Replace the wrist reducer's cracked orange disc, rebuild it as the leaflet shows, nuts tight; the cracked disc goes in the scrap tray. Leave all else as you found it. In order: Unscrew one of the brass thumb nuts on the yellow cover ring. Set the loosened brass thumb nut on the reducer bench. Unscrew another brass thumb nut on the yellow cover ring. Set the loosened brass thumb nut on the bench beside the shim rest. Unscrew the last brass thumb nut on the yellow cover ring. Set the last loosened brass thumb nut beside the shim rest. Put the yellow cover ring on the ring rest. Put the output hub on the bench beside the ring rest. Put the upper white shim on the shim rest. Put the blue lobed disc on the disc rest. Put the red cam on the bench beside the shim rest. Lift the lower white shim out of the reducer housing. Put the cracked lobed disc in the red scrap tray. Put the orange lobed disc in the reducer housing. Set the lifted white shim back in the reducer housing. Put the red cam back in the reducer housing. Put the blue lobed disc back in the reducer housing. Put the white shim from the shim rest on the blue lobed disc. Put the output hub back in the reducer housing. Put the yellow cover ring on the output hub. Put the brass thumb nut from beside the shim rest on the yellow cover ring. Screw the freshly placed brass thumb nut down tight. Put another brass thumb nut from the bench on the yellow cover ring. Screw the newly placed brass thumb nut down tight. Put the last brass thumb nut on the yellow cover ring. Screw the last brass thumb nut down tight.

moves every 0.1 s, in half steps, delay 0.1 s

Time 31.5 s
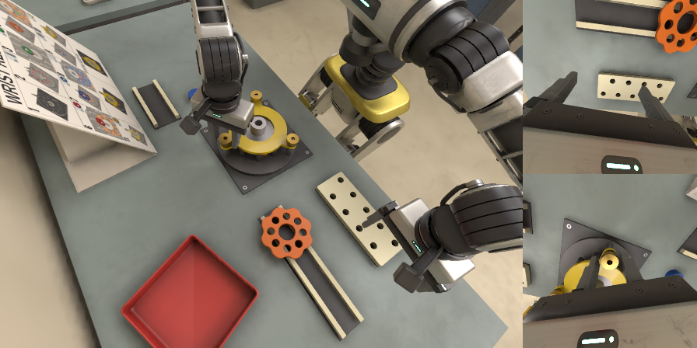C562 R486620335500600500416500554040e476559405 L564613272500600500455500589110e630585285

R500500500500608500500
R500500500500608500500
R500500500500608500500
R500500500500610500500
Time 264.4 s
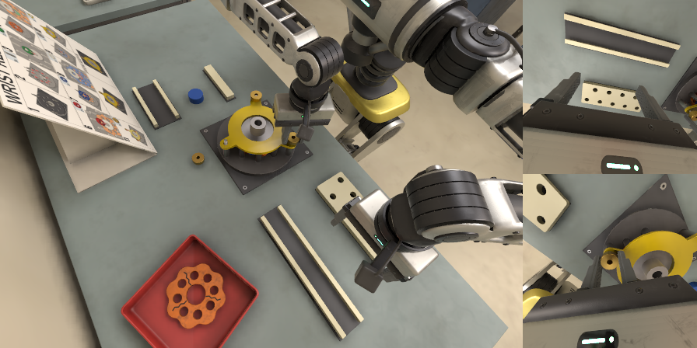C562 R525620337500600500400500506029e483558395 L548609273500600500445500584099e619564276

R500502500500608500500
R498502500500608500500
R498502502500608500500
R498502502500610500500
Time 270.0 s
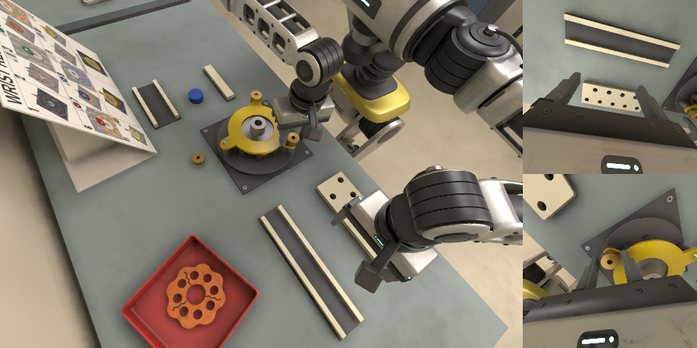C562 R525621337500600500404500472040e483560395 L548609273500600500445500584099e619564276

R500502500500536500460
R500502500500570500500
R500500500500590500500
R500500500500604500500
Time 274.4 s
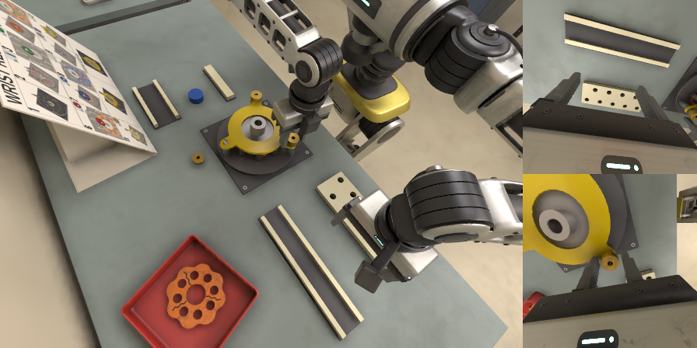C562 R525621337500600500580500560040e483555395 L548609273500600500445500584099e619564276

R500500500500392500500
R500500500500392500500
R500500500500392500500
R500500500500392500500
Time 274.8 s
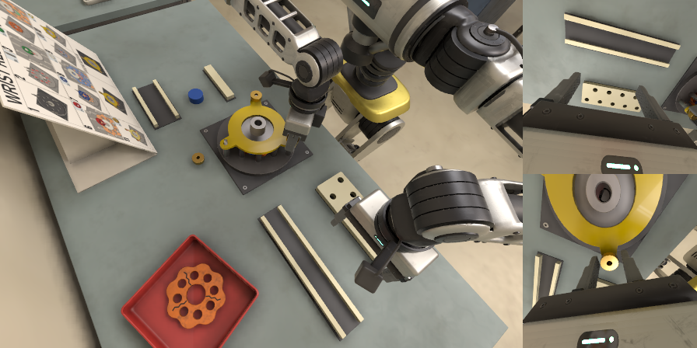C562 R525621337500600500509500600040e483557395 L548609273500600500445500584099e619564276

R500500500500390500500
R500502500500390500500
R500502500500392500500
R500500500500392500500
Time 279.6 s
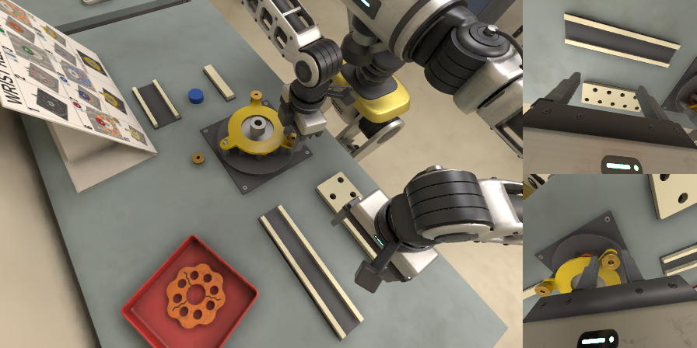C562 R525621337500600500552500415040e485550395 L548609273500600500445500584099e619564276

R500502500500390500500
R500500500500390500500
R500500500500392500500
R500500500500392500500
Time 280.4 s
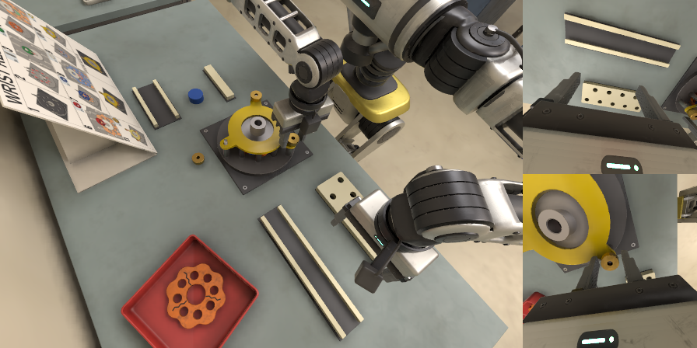C562 R525621337500600500580500560040e483556395 L548609273500600500445500584099e619564276

R500500500500392500500
R500500500500392500500
R500500500500392500500
R500500500500390500500
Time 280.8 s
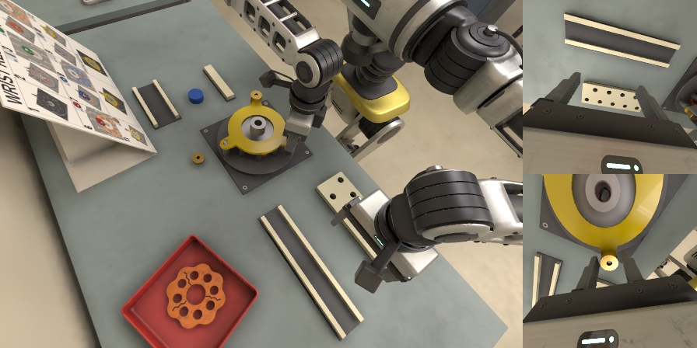C562 R525621337500600500509500600040e483558395 L548609273500600500445500584099e619564276

R500500500500390500500
R500500500500392500500
R500500500500392500500
R500500500500392500500
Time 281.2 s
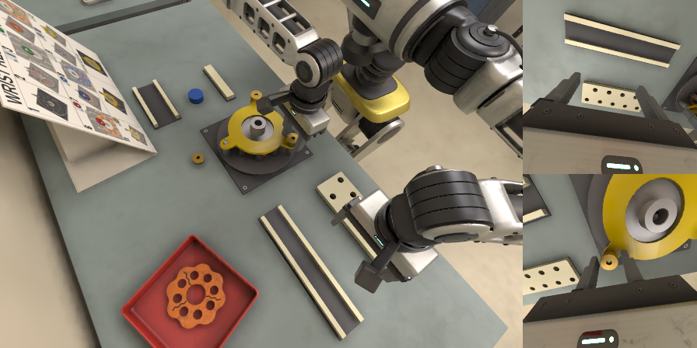C562 R525621337500600500432500573040e483559395 L548609273500600500445500584099e619564276

R500500500500392500500
R500500500502392500500
R500500500502402500500
R500500500500420500500
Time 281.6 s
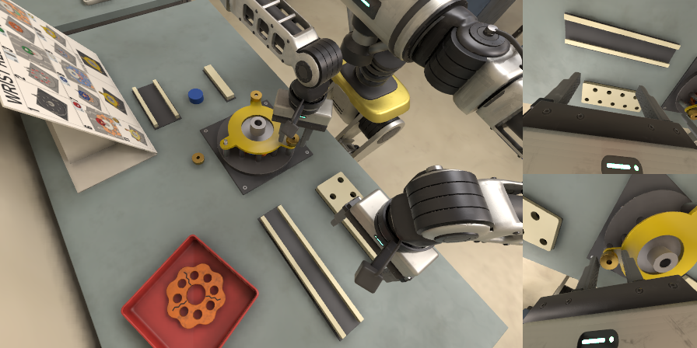C562 R525621337500600500400500501040e483560395 L548609273500600500445500584099e619564276

R500500500500454500500
hold
R500502500500498500500
R500502500
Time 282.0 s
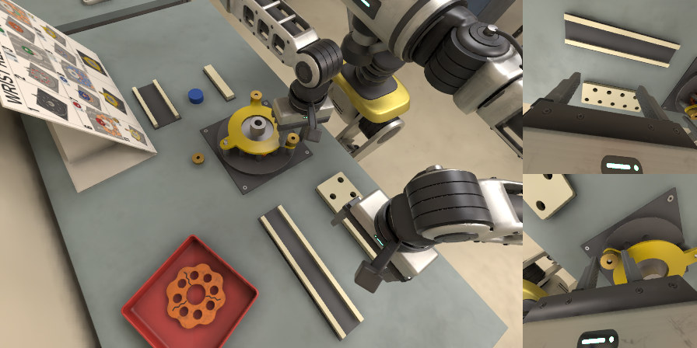C562 R525621337500600500404500472040e483561395 L548609273500600500445500584099e619564276

R500500500500506500460
R500500500500534500500
R500500500500566500500
R500500500500590500500
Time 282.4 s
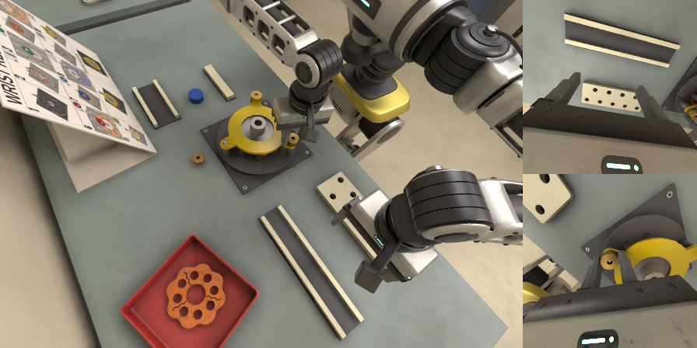C562 R525621337500600500401500489029e483560395 L548609273500600500445500584099e619564276

R500500500500604500500
R498500500500608500500
R498500500500608500500e502486498
R498500500500610500500
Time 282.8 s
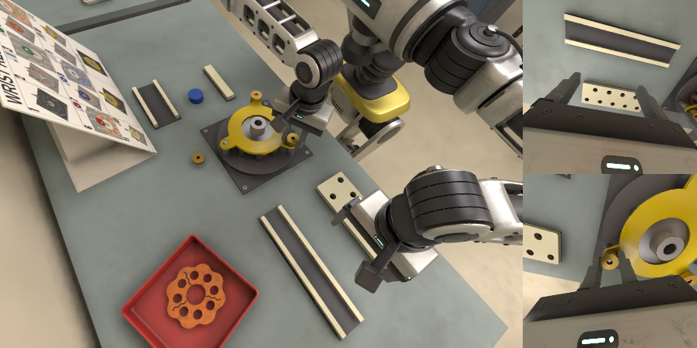C562 R526621337500600500422500563029e483559395 L548609273500600500445500584099e620564276

R498500500500610500500
R498500502500610500500
R498500502500610500500
R498500502500608500500
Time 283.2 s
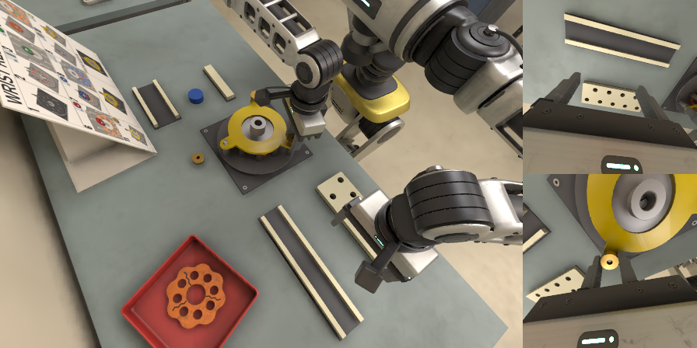C562 R526622337500600500495500600029e483557395 L548609273500600500445500584099e619564276

R498500502500608500500
R497500503500610500500
R497500503500610500500
R497500503502608500500
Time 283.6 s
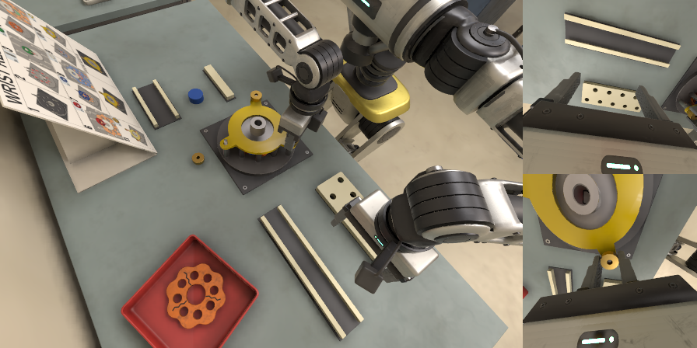C562 R526622337501600499570500571029e483555395 L548609273500600500445500584099e619564276

R497500503502608500500
R497500503502610500500
R499500506502610500500
R499500506502610500500
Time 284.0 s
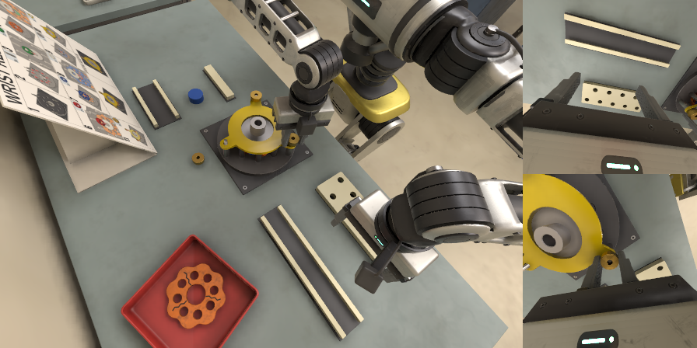C562 R525622337500600499600500496029e484553395 L548609273500600500445500584099e619564276

R499500504502608500500
R501500504500608500500
R501500504500608500500
R501500504500608498500
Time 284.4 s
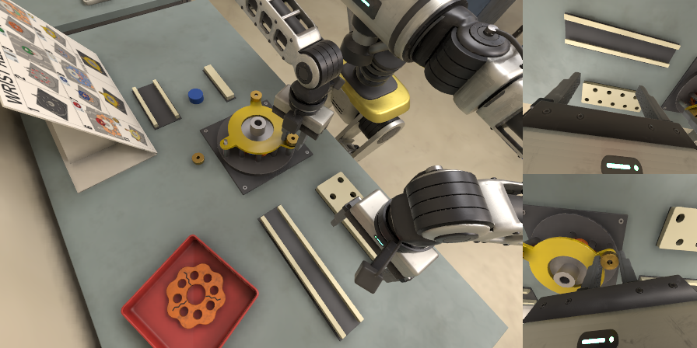C562 R525622337499600499564500423029e485550395 L548609273500600500445500584099e619564276

R501500504500610498500
R502500502500610498500e509478498
R502500502500606500500
R502500502500596500500
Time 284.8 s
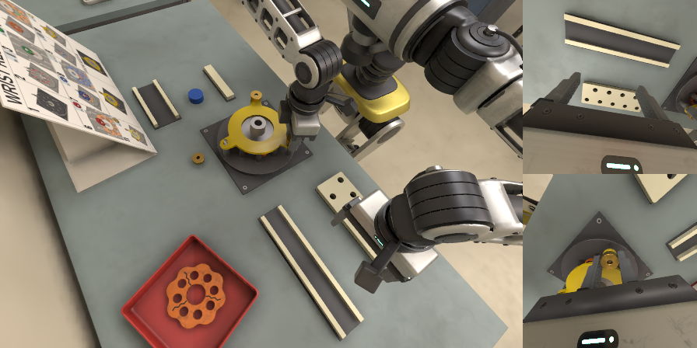C562 R525622337500600500486500401029e486546394 L548609273500600500445500584099e619564276

R502500502500574500511
R502500500500512500500
R500500500500450500500
R500500500500414500500
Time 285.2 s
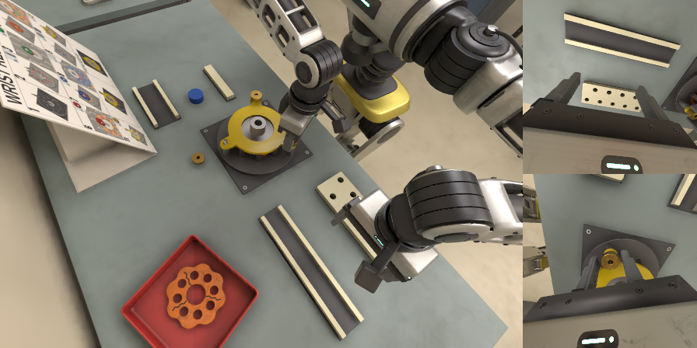C562 R526622337500600500458500409040e487545394 L548609273500600500445500584099e619564276

R500500500500396500500
R500498500500392500500
R498500500500392500500
R500500500500390500500
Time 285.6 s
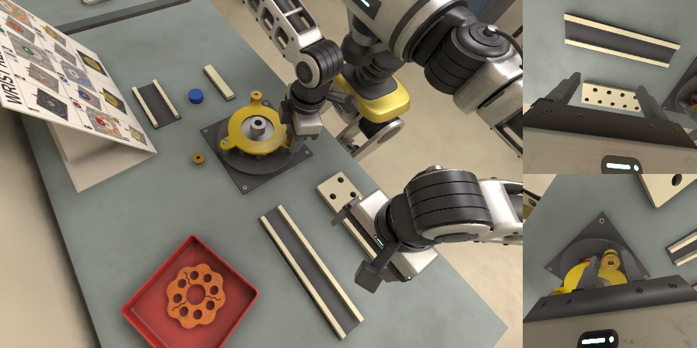C562 R525622338500600500533500406040e485549395 L548609273500600500445500584099e619564276

R500500500500390500500
R500500500500392500500
R500500498500392500500
R500500500500392500500
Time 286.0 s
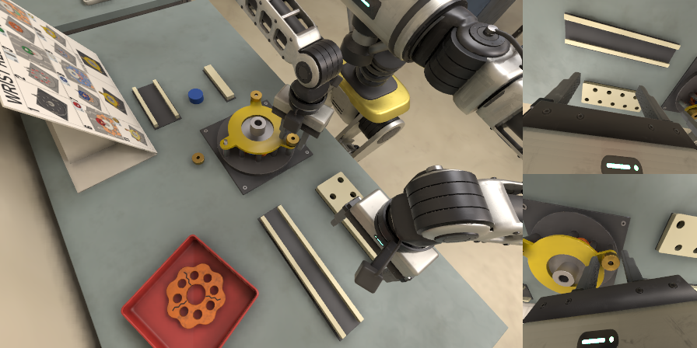C562 R525622337500600500592500462040e484552395 L548609273500600500445500584099e619564276

R500500500500392500500
R500500500500390500500
R500500500500390500500
R500500500500392500500
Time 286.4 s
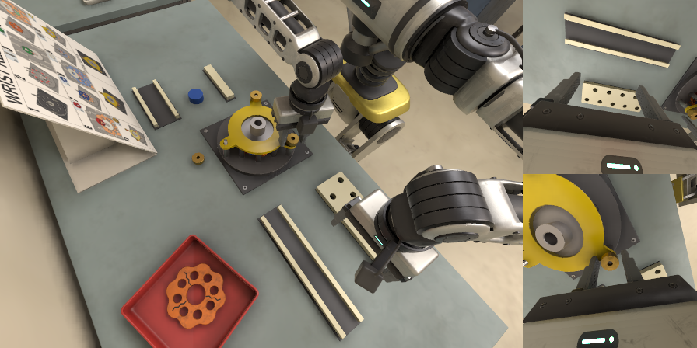C562 R525622337500600500590500543040e483555395 L548609273500600500445500584099e619564276

R500500500500392500500
R500500500500392500500
R500500500500392500500
R500500500500390500500
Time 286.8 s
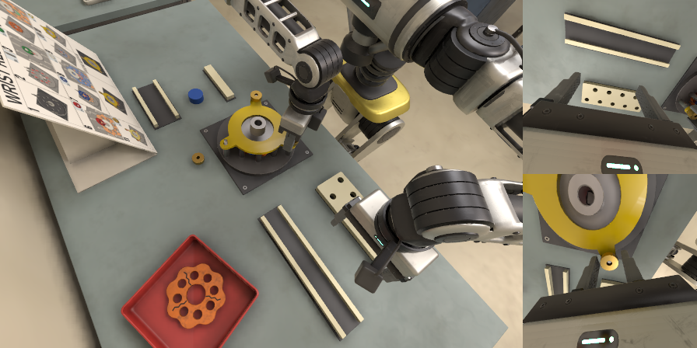C562 R525622337500600500530500596040e483557395 L548609273500600500445500584099e619564276

R500500500500390500500
R500500500500392500500
R500500500500392500500
R500500500500390500500
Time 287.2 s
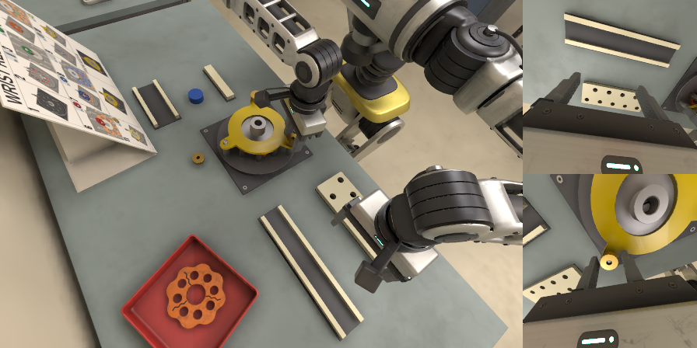C562 R525622337500600500449500586040e483559395 L548609273500600500445500584099e619564276

R500500500500390500500
R500500500500392500500
R500500500500394500500
R500500500500404502500
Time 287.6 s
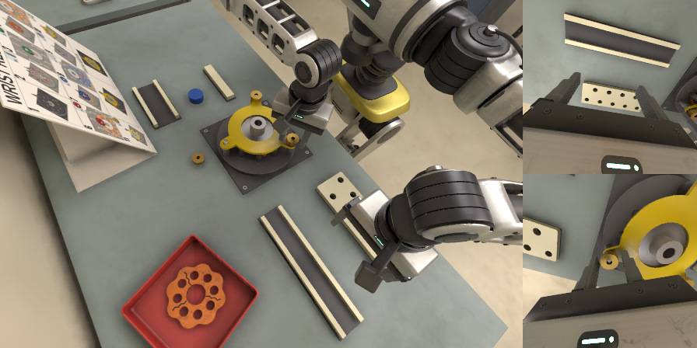C562 R525622337501600500402501520040e483560395 L548609273500600500445500584099e619564276

R500500500500426502460
R500502500500486500500
R500502500500550500500
R500502500500588500500
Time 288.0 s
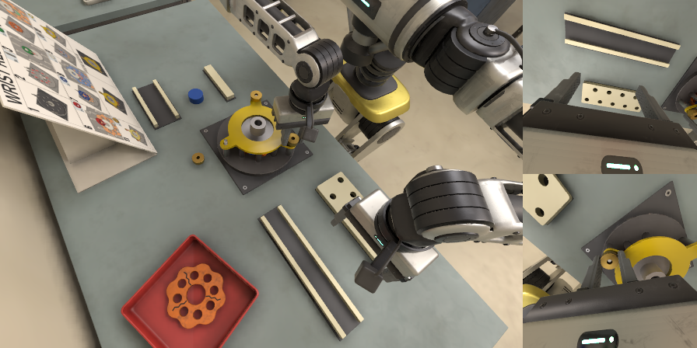C562 R525622337500600500401500489029e483560395 L548609273500600500445500584099e619564276

R500502500500604500500
R498502500500610500500
R498502500500610500500
R498502500500610500500
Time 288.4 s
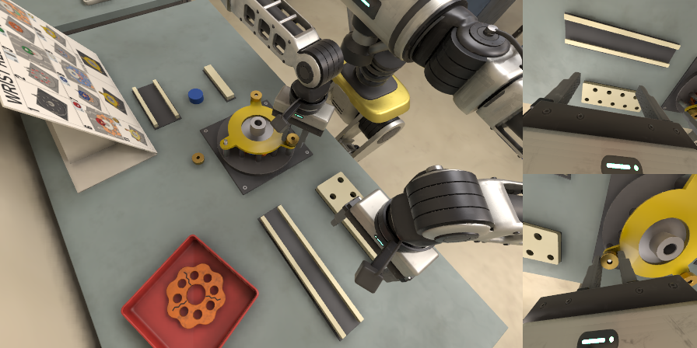C562 R526622337500600500422500563029e483559395 L548609273500600500445500584099e619564276

R498502500500608500500e500490502
R498502502500608500500
R498502502500610500500
R498502502500610500500
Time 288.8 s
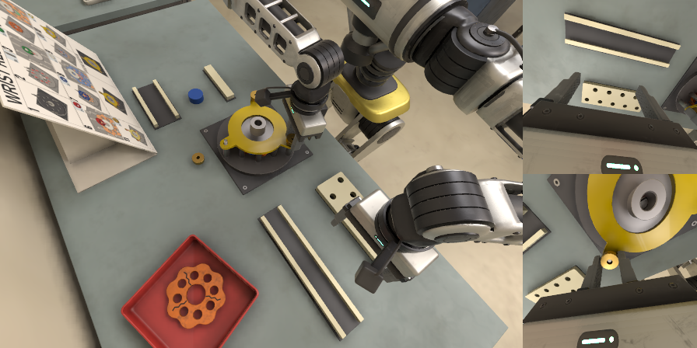C562 R526622337500600500494500600029e483558395 L548609273500600500445500584099e619564276

R498502502500610500500
R497502503500608500500
R497502503500600500500
R497500503500564500500
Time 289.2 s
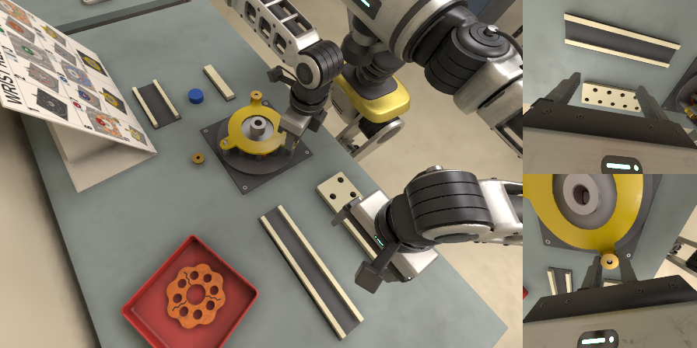C562 R526622337500600500569500572029e483556395 L548609273500600500445500584099e619564276

hold
hold
hold
R497500503500532500500
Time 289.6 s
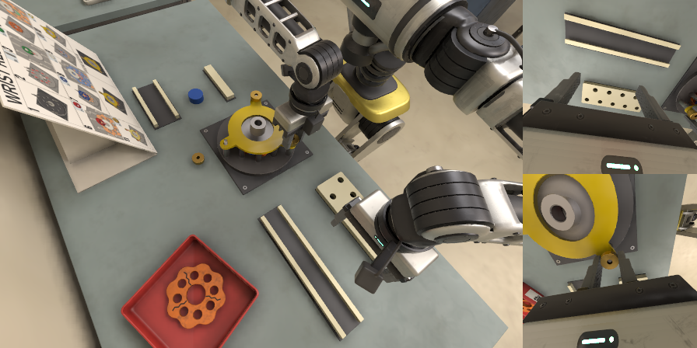C562 R526622337500600500582500558029e483556395 L548609273500600500445500584099e619564276

R497500503502566500500
R497500505502576500500
R499500506502576500500
R499500506502578500500e502482502
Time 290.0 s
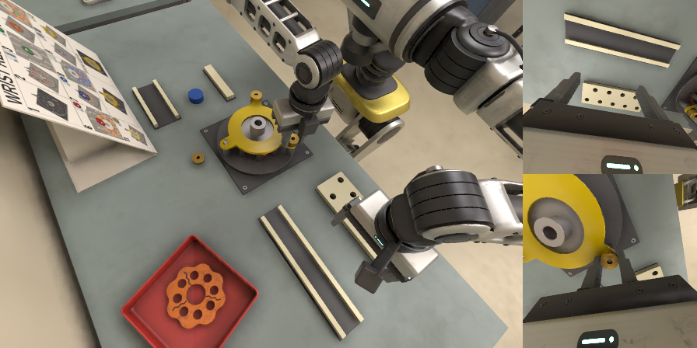C562 R525622337500600499599500515029e484555395 L548609273500600500445500584099e619564276

R499500506502578500500
R499500504502576500500
R499500504502576500500
R501500504500578500500
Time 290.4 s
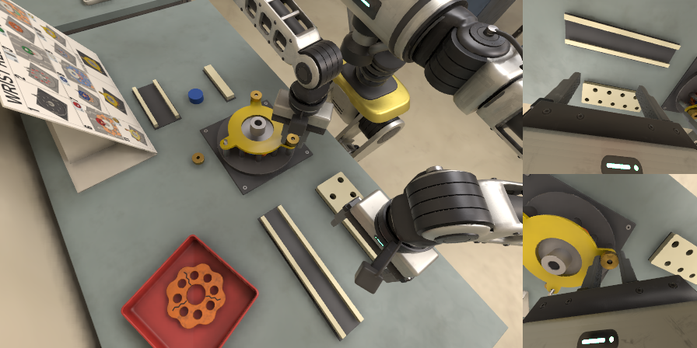C562 R525622337500600500590500457029e484552395 L548609273500600500445500584099e619564276

R501500504500574500500
R501500504502554500500
R501500504502536500500
R501500504500528500500
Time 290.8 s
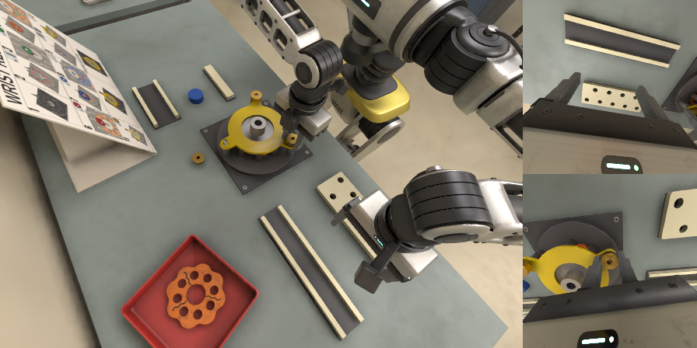C562 R525622337500600499561500421029e485550395 L548609273500600500445500584099e619564276

R500500500500496500500
hold
hold
hold
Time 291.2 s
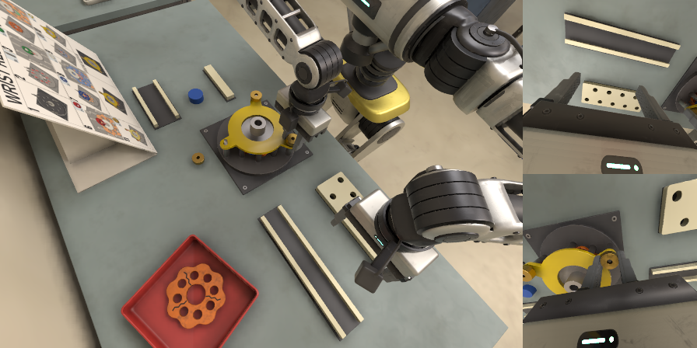C562 R525622337500600500560500420028e485550395 L548609273500600500445500584099e619564276

hold
R500500500500528500500
R500500500500558500500
R500500500500570500500
R500500500500566500515
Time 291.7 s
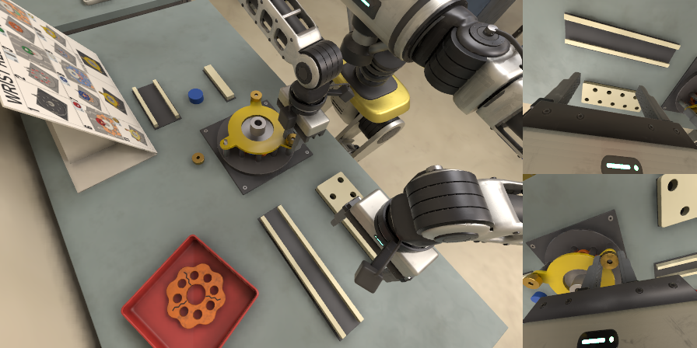C562 R525622337499600500537500407029e485549394 L548609273500600500445500584099e619564276

R500500500500542500500
R500500500500516500500
hold
hold
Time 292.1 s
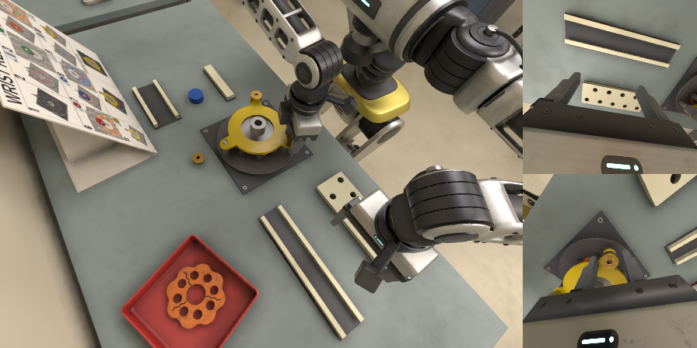C562 R525622337499600500512500401043e486548394 L548609273500600500445500584099e619564276

hold
R500478500
R498458500500496500500
R484460498500478500500
